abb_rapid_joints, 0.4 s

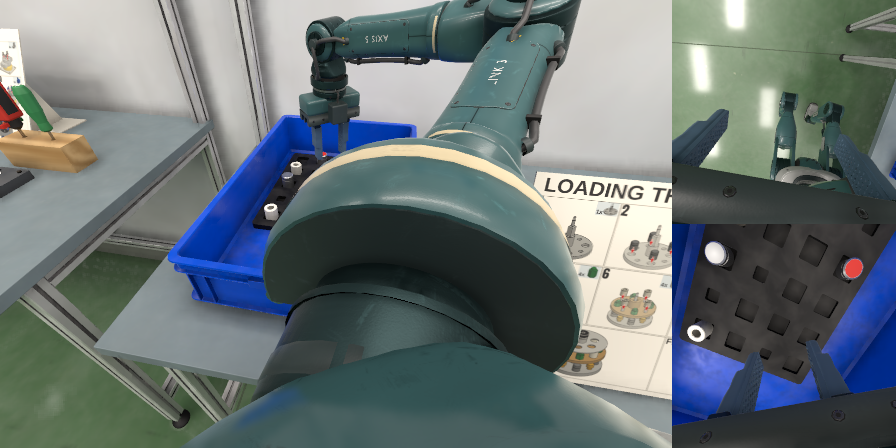R joints 44 116 -56 92 -73 81 26, 247 -635 164, 0 -2 -100, -71 -71 1, 46. L joints 157 43 -121 99 138 -103 48, 353 221 407, 0 0 -100, 0 -100 0, 110. Torso joints 321. Base. Head -72 42. Camera 55 -79 476, 23 -71 -67, -95 -31 0
T_ROB_R: MoveAbsJ [43.9,116.3,-55.7,92.4,-72.7,80.5,25.8], vmax, fine, tool0;
T_ROB_R: g_MoveTo 46.0;
T_ROB_L: MoveAbsJ [157.4,42.9,-121.1,99.2,137.9,-103.2,48.4], vmax, fine, tool0;
T_ROB_L: g_MoveTo 110.0;
Set_torso [320.9];
Set_base [0.0,0.0,0.0];
Set_head [-72.0,42.0];

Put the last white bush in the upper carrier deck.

T_ROB_R: MoveAbsJ [38.1,99.7,-41.2,93.9,-83.7,86.3,20.6], vmax, fine, tool0;
Set_base [0.1,0.0,0.0];
Set_head [-71.9,42.0];
